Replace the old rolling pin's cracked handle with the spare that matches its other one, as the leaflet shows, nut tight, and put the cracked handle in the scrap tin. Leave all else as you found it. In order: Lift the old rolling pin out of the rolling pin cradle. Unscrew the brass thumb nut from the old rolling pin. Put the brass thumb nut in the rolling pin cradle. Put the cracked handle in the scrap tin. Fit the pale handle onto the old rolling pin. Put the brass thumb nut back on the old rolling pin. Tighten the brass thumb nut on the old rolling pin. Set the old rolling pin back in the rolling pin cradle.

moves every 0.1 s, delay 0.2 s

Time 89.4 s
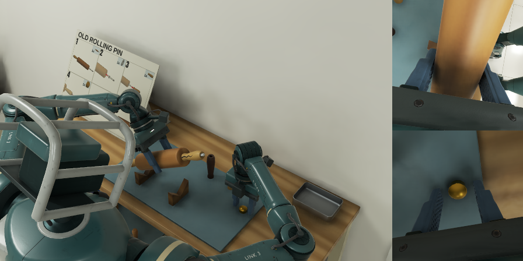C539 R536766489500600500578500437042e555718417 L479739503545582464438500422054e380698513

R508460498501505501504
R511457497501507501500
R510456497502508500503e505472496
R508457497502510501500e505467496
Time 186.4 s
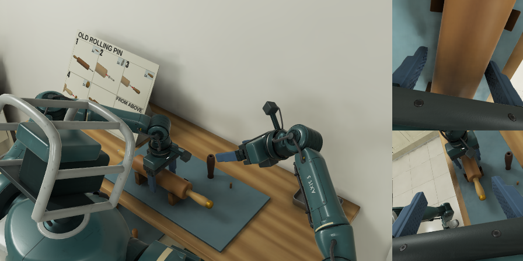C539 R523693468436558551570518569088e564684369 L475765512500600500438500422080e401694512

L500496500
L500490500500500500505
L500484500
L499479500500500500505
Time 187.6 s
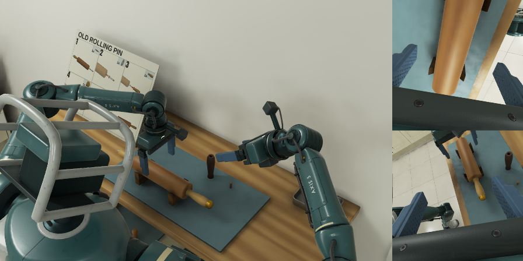C539 R523693468436558551570518569088e564684369 L470740511500600500438500422110e396683511

L482473495e483485496
L486480495
L491486497
L495492498
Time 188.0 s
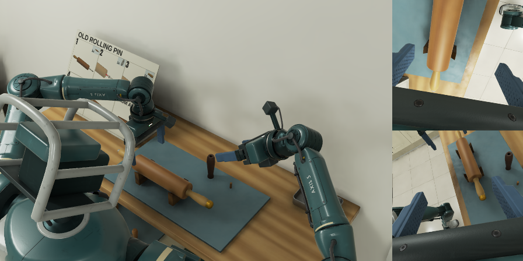C539 R523693468436558551570518569088e564684369 L464730509500600500438501422110e388678510

hold
hold
hold
hold
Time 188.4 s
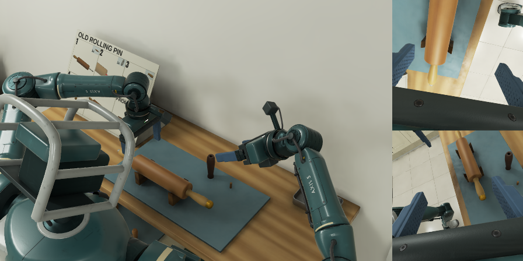C539 R523693468436558551570518569088e564684369 L463728509500600500438500422110e387677509

hold
hold
hold
hold
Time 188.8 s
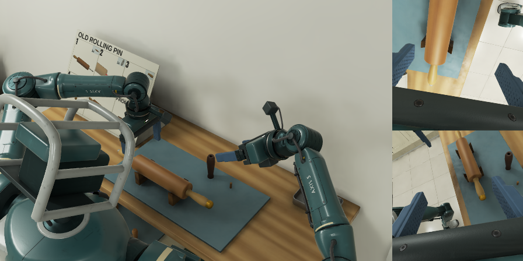C539 R523693468436558551570518569088e564684369 L463728509500600500438500422110e387677509

hold
hold
hold
hold
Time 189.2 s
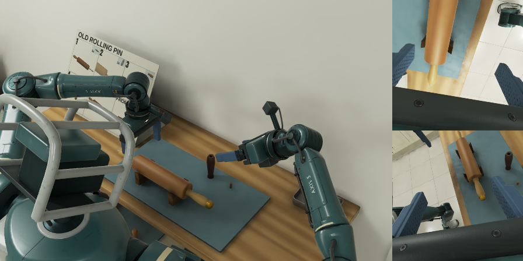C539 R523693468436558551570518569088e564684369 L463728509500600500438500422110e387677509

done
